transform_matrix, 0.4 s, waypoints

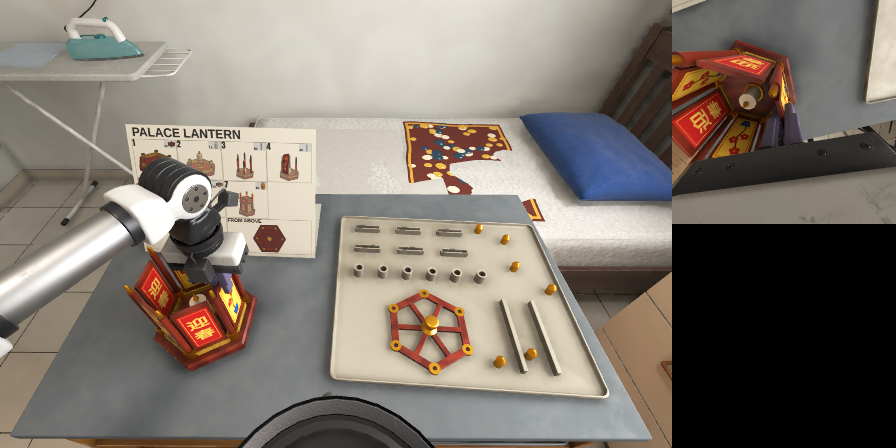R 563 197 151, 1 -1 -100, -7 -100 1, 4. Base. Head 0 47. Camera 249 0 645, 68 0 -73, 0 -100 0
matrix: 0.998 -0.066 0.009 0.563 -0.066 -0.998 -0.008 0.197 0.009 0.007 -1.000 0.151; gripper: 0.004
base: 0.000 0.000 0.000
head: 0.001 0.822

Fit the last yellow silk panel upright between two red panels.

matrix: 0.998 -0.066 -0.003 0.564 -0.066 -0.998 -0.012 0.197 -0.003 0.013 -1.000 0.148; gripper: 0.022
